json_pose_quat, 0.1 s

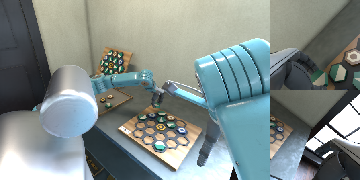R 482 -297 296, 0 0 -100, 100 0 0, 96, tips 15 -12 123, 21 106 124, 4 106 125. L 731 149 78, 0 1 -100, -98 -19 0, 39, tips 15 -19 124, 21 -73 126, 4 -74 126. Base. Camera 199 -374 550, 51 73 -46, 83 -56 3
{"right": {"position": [0.482, -0.297, 0.296], "rotation": [0.001, 0.707, 0.707, 0.000], "gripper": 0.096, "thumb": [0.015, -0.012, 0.123], "index": [0.021, 0.106, 0.124], "middle": [0.004, 0.106, 0.125]}, "left": {"position": [0.731, 0.149, 0.078], "rotation": [0.002, -0.772, 0.636, 0.003], "gripper": 0.039, "thumb": [0.015, -0.019, 0.124], "index": [0.021, -0.073, 0.126], "middle": [0.004, -0.074, 0.126]}, "base": [0.000, 0.000, 0.000]}

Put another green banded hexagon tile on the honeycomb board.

{"left": {"position": [0.743, 0.097, 0.076], "rotation": [0.002, -0.722, 0.691, 0.003], "gripper": 0.025, "thumb": [0.016, -0.032, 0.122], "index": [0.020, -0.065, 0.124], "middle": [0.004, -0.068, 0.124]}}
